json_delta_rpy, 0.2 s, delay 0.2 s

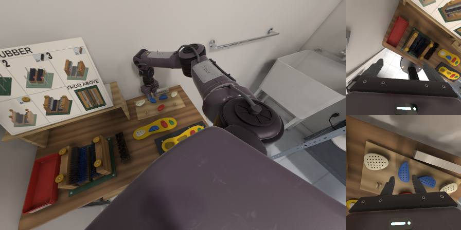R 588 -389 855, -1 0 -100, -4 -100 0, 48. L 523 232 1221, 0 0 -100, 0 -100 0, 110. Base. Head -49 54. Camera 105 -56 1446, 38 -44 -82, -75 -66 0

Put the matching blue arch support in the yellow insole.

{"left": {"position": {"x": -0.4, "y": 0.0, "z": 0.2}}}
